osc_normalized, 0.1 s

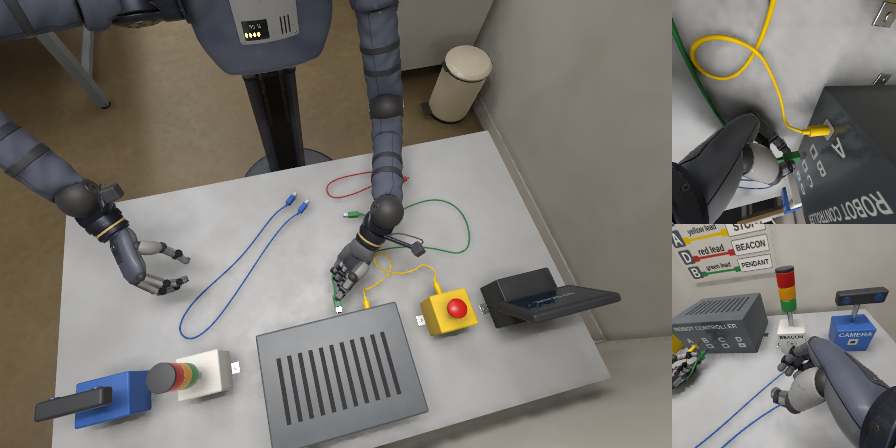R 496 -302 134, 18 67 -72, 97 -26 0, 26, tips 15 26 124, 21 67 125, 4 68 125, -12 68 122, -28 70 109. L 628 2 46, 63 -78 -3, 7 2 100, 2, tips 15 -33 124, 16 -55 126, 6 -45 63, -10 -43 56, -22 -42 51. Base. Camera 758 -65 826, -36 13 -92, 29 96 2

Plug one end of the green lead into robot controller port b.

[0.000, 0.000, 0.000, 0.000, 0.000, 0.000, 0.47, 0.000, 0.000, 0.000, 0.000, 0.000, 0.000, 0.000, 0.000, 0.000, 0.000, 0.000, 0.000, 0.000, 0.000, 0.000, 0.028, -0.003, -0.006, 0.006, -0.012, 0.014, 1.00, 0.000, 0.000, 0.000, 0.000, 0.000, 0.000, 0.000, 0.000, 0.000, 0.000, 0.000, 0.000, 0.000, 0.000, 0.000, 0.000, 0.000, 0.000]
